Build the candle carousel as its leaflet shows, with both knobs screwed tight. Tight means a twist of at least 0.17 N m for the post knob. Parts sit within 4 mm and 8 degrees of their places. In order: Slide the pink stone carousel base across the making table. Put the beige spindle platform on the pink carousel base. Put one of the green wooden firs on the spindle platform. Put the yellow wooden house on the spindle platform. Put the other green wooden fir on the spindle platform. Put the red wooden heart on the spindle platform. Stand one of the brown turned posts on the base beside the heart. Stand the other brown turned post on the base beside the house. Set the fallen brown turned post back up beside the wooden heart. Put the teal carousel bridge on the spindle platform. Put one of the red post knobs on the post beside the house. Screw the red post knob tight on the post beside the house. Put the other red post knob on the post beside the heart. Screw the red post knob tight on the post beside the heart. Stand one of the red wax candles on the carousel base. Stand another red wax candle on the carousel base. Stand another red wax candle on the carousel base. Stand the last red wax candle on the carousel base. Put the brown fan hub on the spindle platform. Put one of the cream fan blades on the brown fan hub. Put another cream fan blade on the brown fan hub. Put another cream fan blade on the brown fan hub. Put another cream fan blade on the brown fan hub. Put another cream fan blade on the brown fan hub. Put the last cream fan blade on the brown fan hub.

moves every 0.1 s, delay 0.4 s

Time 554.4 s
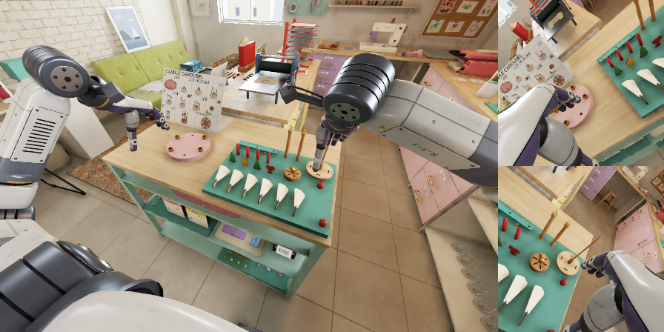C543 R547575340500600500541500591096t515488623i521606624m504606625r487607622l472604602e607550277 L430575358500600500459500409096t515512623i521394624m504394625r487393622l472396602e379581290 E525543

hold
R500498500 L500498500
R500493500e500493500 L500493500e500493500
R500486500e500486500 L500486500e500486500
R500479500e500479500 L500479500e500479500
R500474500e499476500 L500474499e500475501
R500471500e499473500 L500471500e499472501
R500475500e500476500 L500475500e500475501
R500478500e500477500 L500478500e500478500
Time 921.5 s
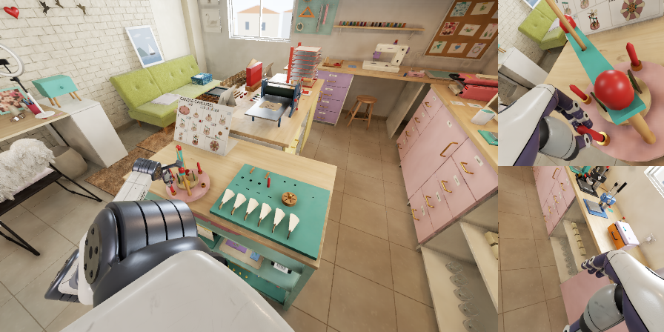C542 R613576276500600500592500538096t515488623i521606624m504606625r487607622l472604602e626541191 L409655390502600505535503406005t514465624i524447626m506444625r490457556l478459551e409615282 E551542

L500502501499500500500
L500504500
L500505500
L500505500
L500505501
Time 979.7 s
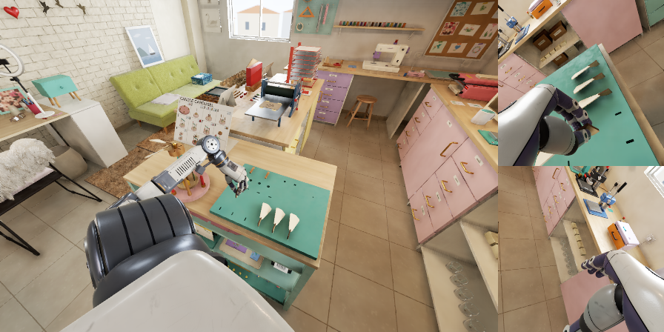C542 R613575276500600500592500538096t515488623i521606624m504606625r487607622l472604602e626541192 L487643372503600497404503528000t514459624i523445625m505445625r490458556l478459551e418608318 E551542

L458466539501491499500
L456469539501490499500
L453472539501489499500
L450475538501488499500
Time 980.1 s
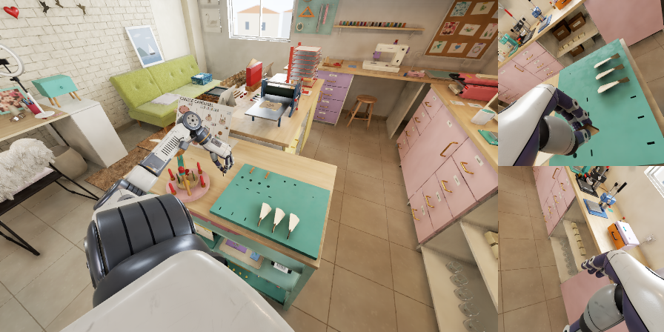C542 R613575276500600500592500538096t515488623i521606624m504606625r487607622l472604602e626541191 L473626387505600498401506514000t514459624i523445625m505445625r490457556l478458551e416600324 E551542

L447479535501489499500
L446482532501491499500
L451489523501494500500
L458496515
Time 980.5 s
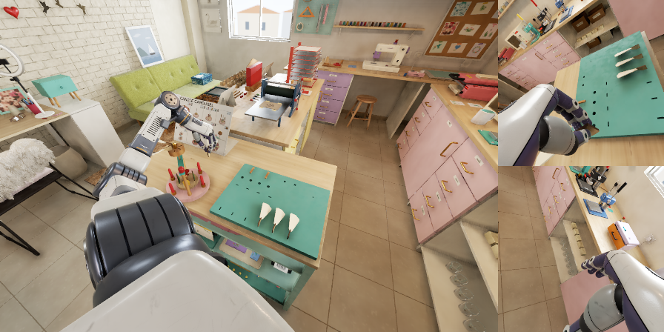C542 R613575276500600500592500538096t515488623i521606624m504606625r487607622l472604602e626541191 L455613403508600499400508501000t514459624i523445625m505445625r490457556l478458551e416590331 E551542

L462501509
L466503504
L472506498
L483506497
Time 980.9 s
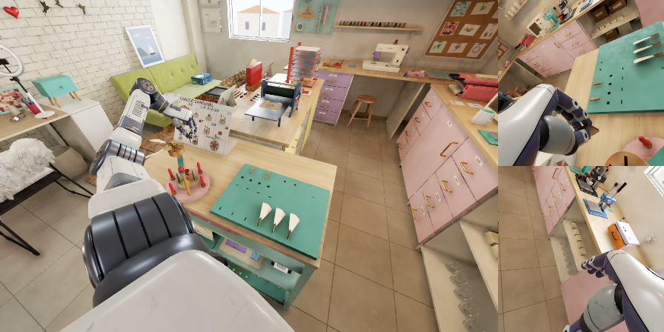C542 R613575276500600500592500538096t515488623i521606624m504606625r487607622l472604602e626541191 L434606415511599501401511488000t514459624i523445625m505445625r490457556l478458551e417577338 E551542

hold
L499501500
hold
hold
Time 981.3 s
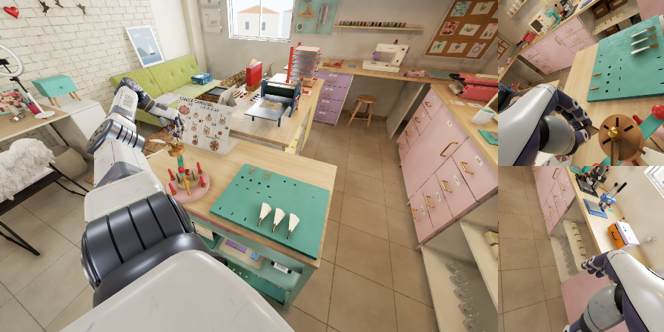C542 R613575276500600500592500538096t515488623i521606624m504606625r487607622l472604602e626541191 L421607417511599502401511487000t514459624i523445625m505445625r490457556l478458551e419566342 E551542

L501506497501500499500e494507495
L501511495e490513490
L499510495501500499500t502482493m500509495e492512494
hold
hold
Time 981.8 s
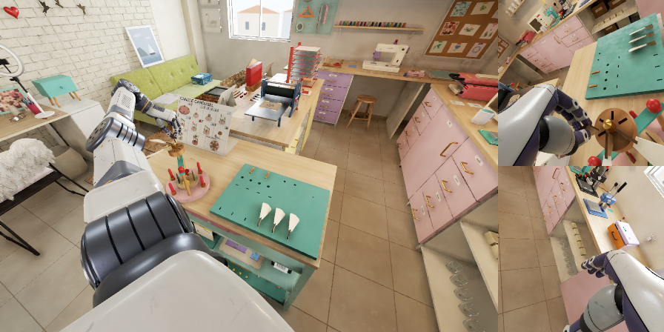C542 R613575276500600500592500538096t515488623i521606624m504606625r487607622l472604602e626541191 L419608416510599502401510488000t514459624i523445625m505445625r490457556l478458551e419566342 E551542

hold
hold
hold
hold
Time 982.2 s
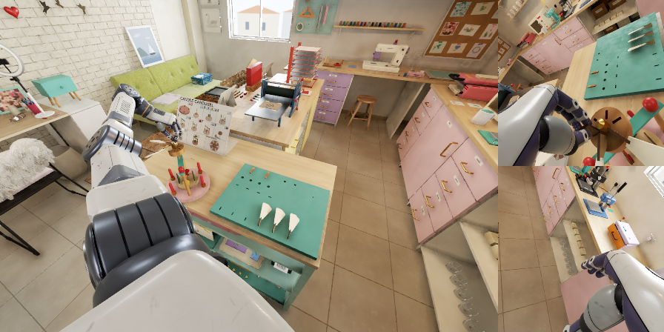C542 R613575276500600500592500538096t515488623i521606624m504606625r487607622l472604602e626541192 L419611415511599503401512488000t514459624i523445625m505445625r490457556l478458551e417570339 E551542

L500501500499500499500
L499501500
L498501500499500499500
L498503500499500500500
L499505500
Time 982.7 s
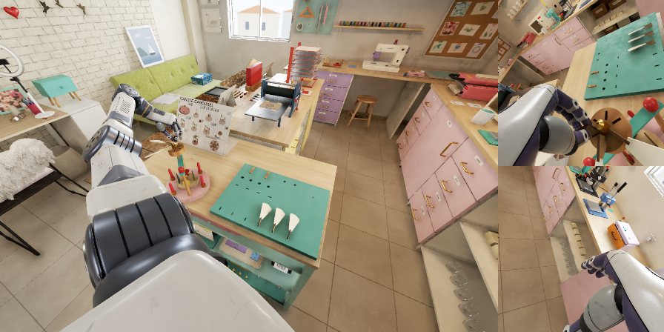C542 R613575276500600500592500538096t515488623i521606624m504606625r487607622l472604602e626541191 L419611415511599503401512488000t514459624i523445625m505445625r490457556l478458551e417570339 E551542

L499506500
L499500500
hold
hold
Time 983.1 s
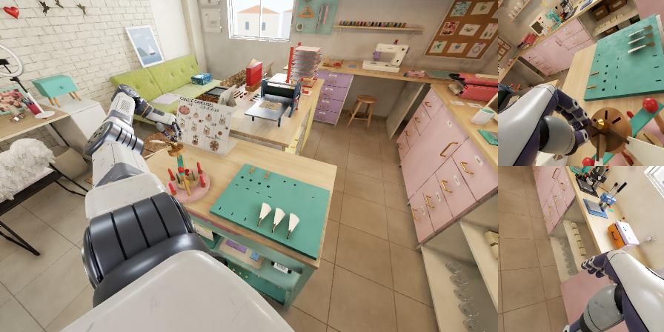C542 R613576276500600500592500538096t515488623i521606624m504606625r487607622l472604602e626541192 L419611415513599502402513488000t514459624i523446625m506445625r490457556l478458551e418568341 E551542

hold
hold
hold
hold
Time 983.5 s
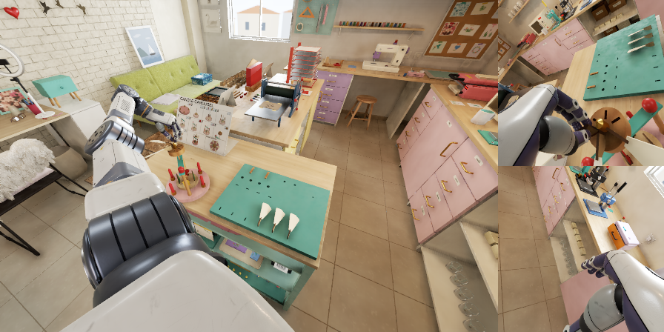C542 R613576276500600500592500538096t515488623i521606624m504606625r487607622l472604602e626541192 L418611415512599501402512488000t514459624i523446625m505445624r490457556l478458551e418568341 E551542

hold
L500499500
L500497500
hold
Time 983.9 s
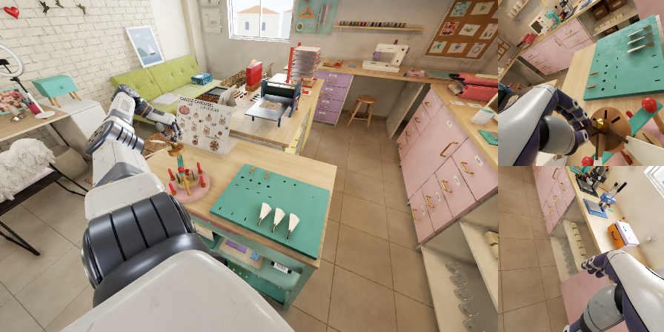C542 R613576276500600500592500538096t515488623i521606624m504606625r487607622l472604602e626541192 L418611415512599501402512488000t514459624i523446625m505445624r490457556l478458551e418568341 E551542

hold
hold
hold
L500500502499499500500
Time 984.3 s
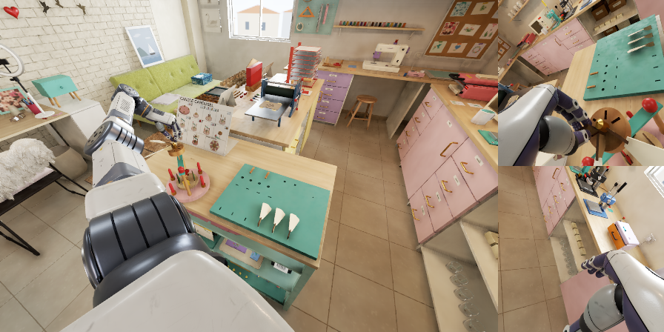C542 R613576276500600500592500538096t515488623i521606624m504606625r487607622l472604602e626541191 L419611415512599501402512488000t514459624i523446625m505445624r490457556l478458551e418568341 E551542

L500501503499499501500
L500502502
L500504500
L500505500
L500505500
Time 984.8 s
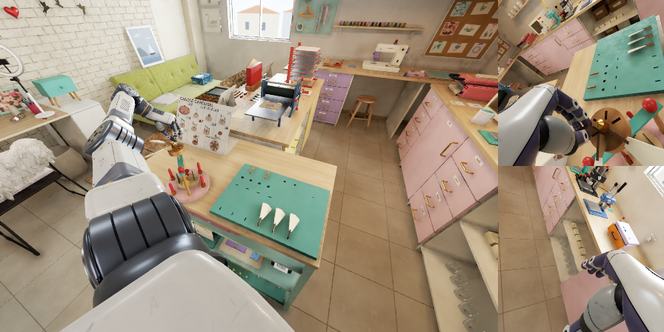C542 R613575276500600500592500538096t515488623i521606624m504606625r487607622l472604602e626541191 L419611415512599501402512487000t514459624i523446625m505445624r490457556l478458551e418567341 E551542

L500500500
hold
hold
hold
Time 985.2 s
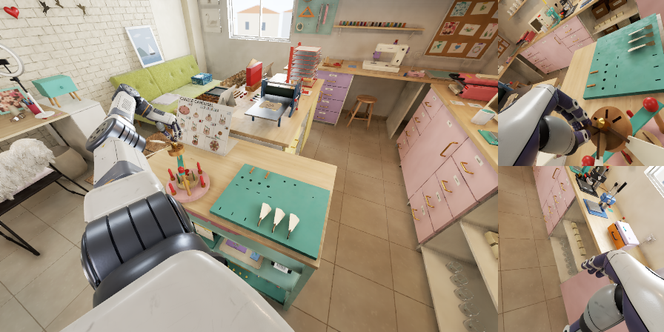C542 R613576276500600500592500538096t515488623i521606624m504606625r487607622l472604602e626541192 L418611415511599501402511487000t514459624i523446625m505445624r490457556l478458551e419566342 E551542

hold
Lt501481492m500508496
hold
hold
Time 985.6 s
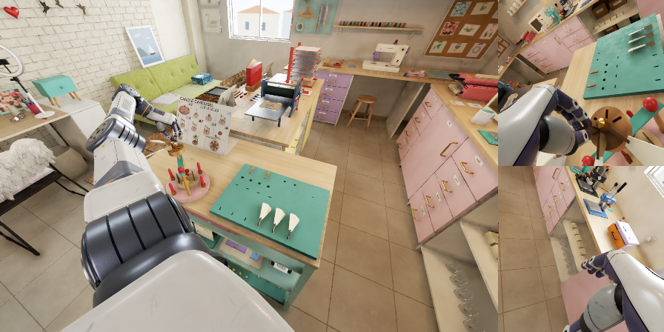C542 R613576276500600500592500538096t515488623i521606624m504606625r487607622l472604602e626541191 L418611415511599501402511487000t514459624i523446625m505445624r490457556l478458551e419567342 E551542

hold
L500499500
L500497500
hold
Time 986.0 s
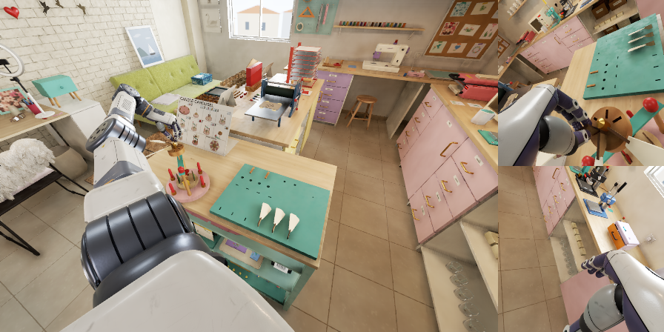C542 R613576276500600500592500538096t515488623i521606624m504606625r487607622l472604602e626541192 L418611415511599501402511487000t514459624i523446625m506445624r490457556l478458551e419567342 E551542

hold
hold
hold
L502501500501499501500
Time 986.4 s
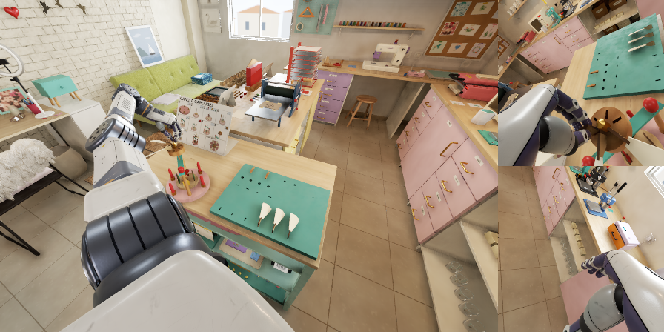C542 R613576276500600500592500538096t515488623i521606624m504606625r487607622l472604602e626541191 L418611415511599500402511487000t514459624i523446625m506445624r490457556l478458551e419566342 E551542

L501501500503498501500e487511488
L499503499
L499503499
L500505500
L500507500
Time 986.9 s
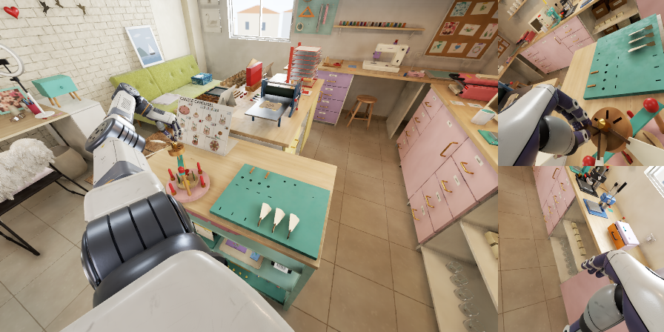C542 R613576276500600500592500538096t515488623i521606624m504606625r487607622l472604602e626541191 L419611415511599501402511487000t514459624i523446625m506445624r490457556l478458551e418567341 E551542

L500500501
hold
L499500501
hold
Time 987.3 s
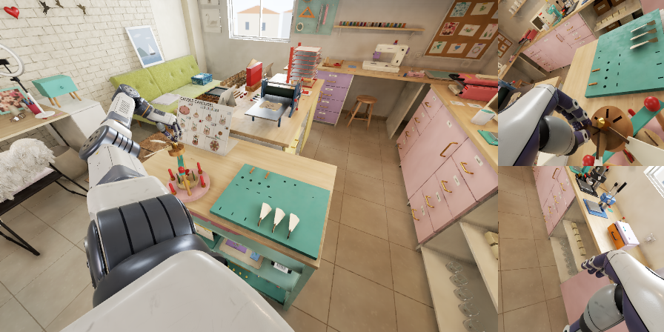C542 R613575276500600500592500538096t515488623i521606624m504606625r487607622l472604602e626541192 L419611416510599504402511485000t514459624i523446625m506445625r490457556l478458551e416570339 E551542

hold
hold
hold
hold
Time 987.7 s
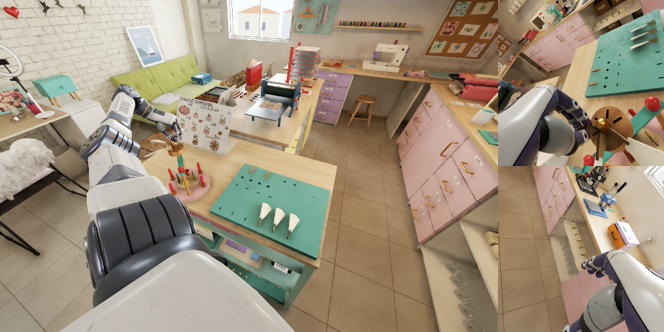C542 R613576276500600500592500538096t515488623i521606624m504606625r487607622l472604602e626541191 L419611415510599503402511485000t514459624i523446625m506445625r490457556l478458551e416569339 E551542

L499499500
L499497500
hold
Lt503481492
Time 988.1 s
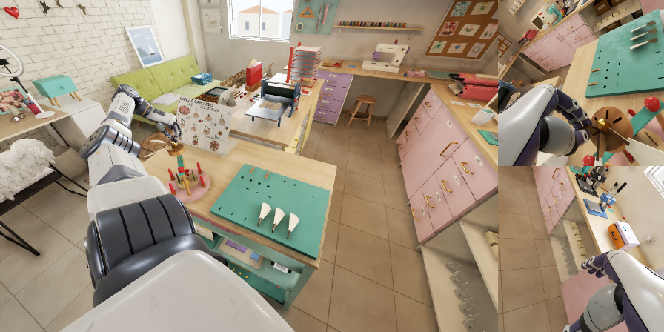C542 R613576276500600500592500538096t515488623i521606624m504606625r487607622l472604602e625541192 L419611415510599503402511485000t514459624i523446625m506445625r490457556l478458551e416569339 E551542

hold
hold
L501501500502499500500
L501501500504497499500
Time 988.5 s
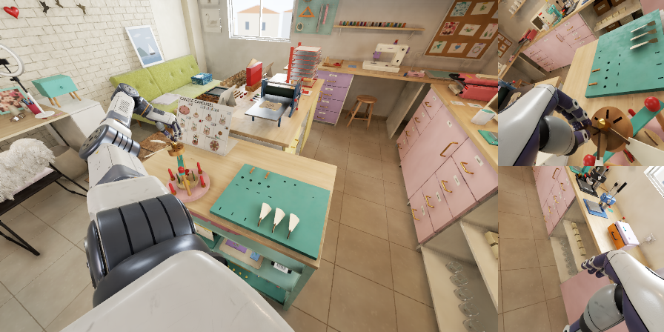C542 R613575276500600500592500538096t515488623i521606624m504606625r487607622l472604602e626541191 L418611415510599503402511485000t514459624i523446625m506445625r490457556l478458551e416569339 E551542

L498501499505497498500
L498502498503498499500
L499504499
L500505500
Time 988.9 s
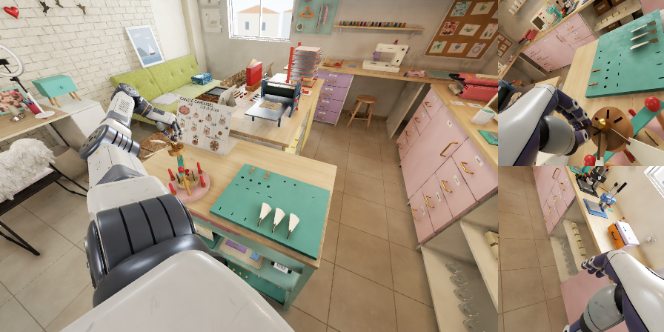C542 R613576276500600500592500538096t515488623i521606624m504606625r487607622l472604602e626541191 L419611415510599504402511485000t514459624i523446625m506445625r490457556l478458551e415570338 E551542

L500505500
L500500500
hold
hold
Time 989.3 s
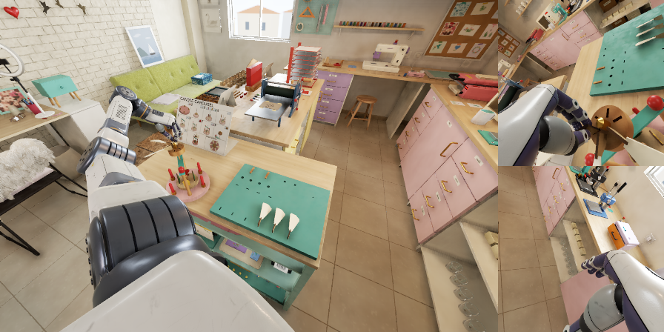C542 R613575276500600500592500538096t515488623i521606624m504606625r487607622l472604602e626541192 L418611415511599509402513483000t514459624i523446625m506445625r490457556l478458551e413575335 E551542

hold
hold
hold
hold
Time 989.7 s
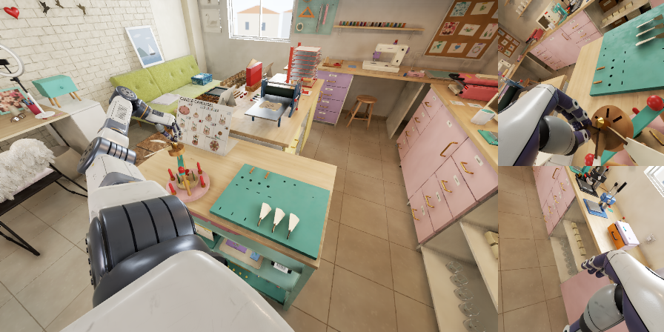C542 R613576276500600500592500538096t515488623i521606624m504606625r487607622l472604602e626541192 L418611415511599509402513483000t514459624i523446625m506445625r490457556l478458551e413575335 E551542

hold
L499499500
L500497500
L500497500
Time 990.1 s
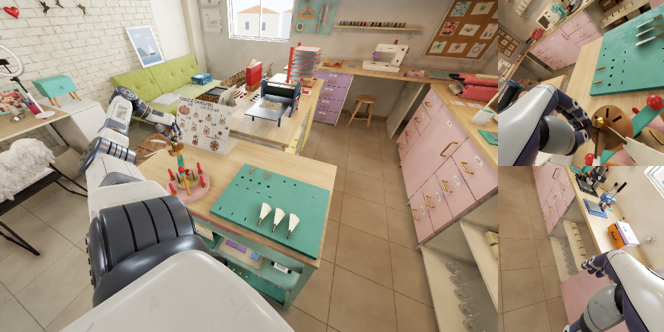C542 R613576276500600500592500538096t515488623i521606624m504606625r487607622l472604602e626541192 L418611415511599509402513483000t514459624i523446625m506445625r490457556l478458551e413575335 E551542

hold
hold
hold
hold
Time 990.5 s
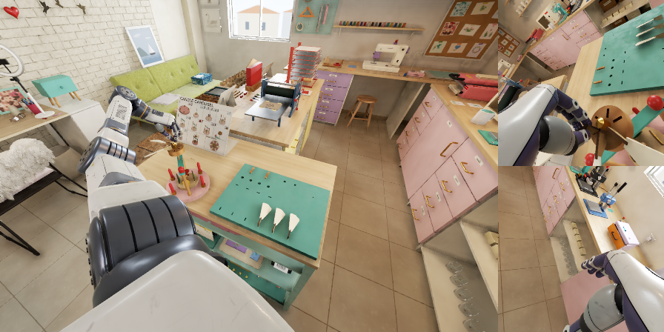C542 R613575276500600500592500538096t515488623i521606624m504606625r487607622l472604602e626541191 L418611415511599509402513483000t514459624i523446625m506445625r490457556l478458551e413575335 E551542

hold
L501500501499500501500
L502500502497500502500
L502501502496500503500
L502503501
L501504500
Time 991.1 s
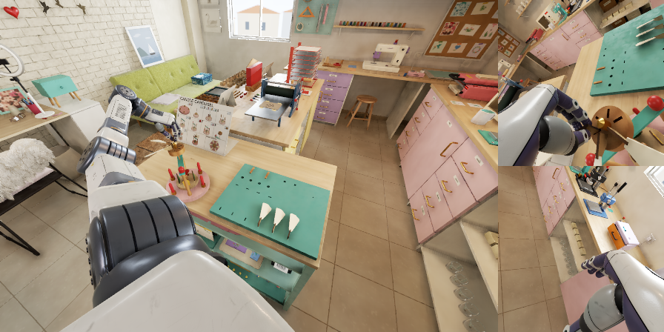C542 R613575276500600500592500538096t515488623i521606624m504606625r487607622l472604602e626541191 L418611415511599509402513483000t514459624i523446625m506445625r490457556l478458551e413575335 E551542

L500505500
L499506500
L499500500
hold
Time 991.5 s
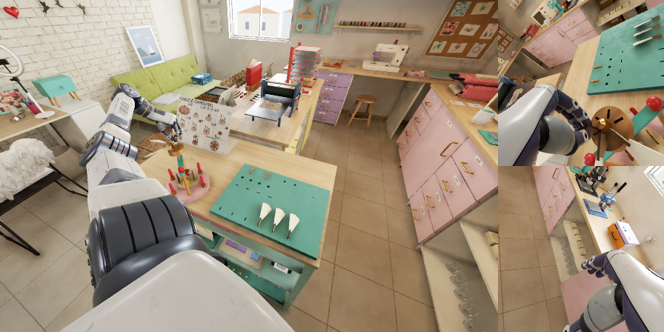C542 R613576276500600500592500538096t515488623i521606624m504606625r487607622l472604602e626541191 L419611416508600505402509482000t514459624i523446625m506445625r490457556l478458551e414572337 E551542

L500500501
hold
hold
hold
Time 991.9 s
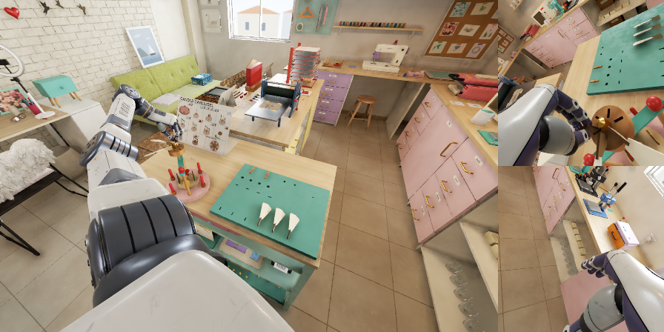C542 R613576276500600500592500538096t515488623i521606624m504606625r487607622l472604602e626541192 L419611416508600505402509482000t514459624i523446625m506445625r490457556l478458551e414572337 E551542

L499499500
L499498501
hold
hold
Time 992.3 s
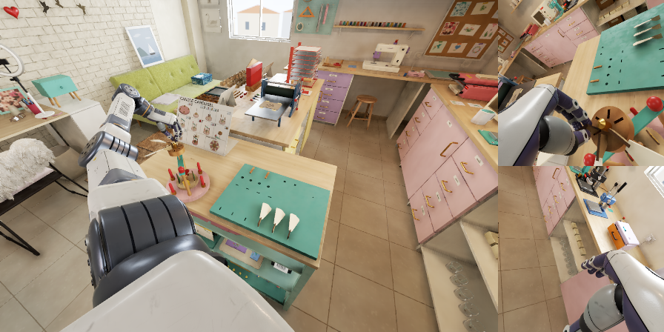C542 R613576276500600500592500538096t515488623i521606624m504606625r487607622l472604602e626541191 L419611416508600505402509482000t514459624i523446625m506445625r490457556l478458551e414572337 E551542

hold
hold
L500499500
hold
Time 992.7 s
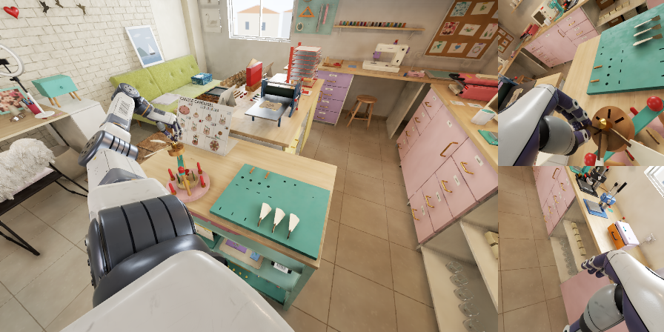C542 R613575276500600500592500538096t515488623i521606624m504606625r487607622l472604602e626541191 L419611416508600505402509482000t514459624i523446625m506445625r490457556l478458551e414572337 E551542

L500499500
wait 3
L500500499501500499500
L500500498503500497500
L499501498503500497500
L499503499
L500504499501500500500
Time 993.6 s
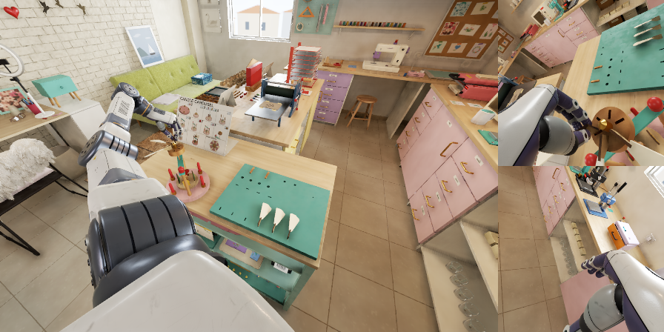C542 R613576276500600500592500538096t515488623i521606624m504606625r487607622l472604602e626541191 L419610416508600505402509482000t514459624i523446625m506445625r490457556l478458551e414572337 E551542

L501506499
L500506500t503482493i499509497
L500500500
L499499501
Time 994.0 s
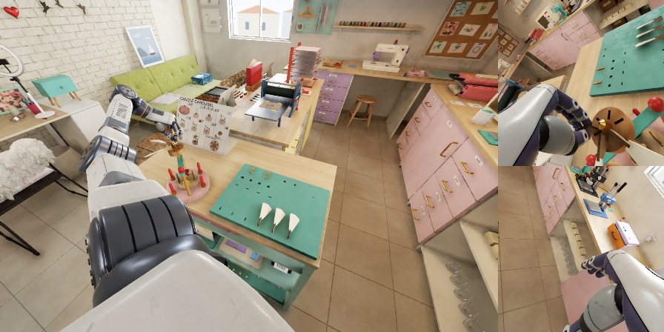C542 R613575276500600500592500538096t515488623i521606624m504606625r487607622l472604602e626541192 L419611415511599508402512483000t514459624i523446625m506445625r490457556l478458551e414574335 E551542

hold
hold
hold
hold
